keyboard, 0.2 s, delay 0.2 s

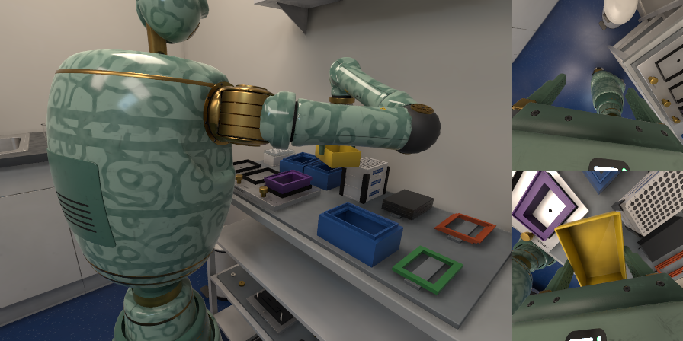R 241 208 788, 1 100 0, 99 -1 16, 84. L -346 181 1096, 0 100 1, 96 0 -27, 110. Base. Camera 400, 0 33 94, 100 -1 0

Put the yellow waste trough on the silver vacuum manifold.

R> a34 r1 w35 e7 x13
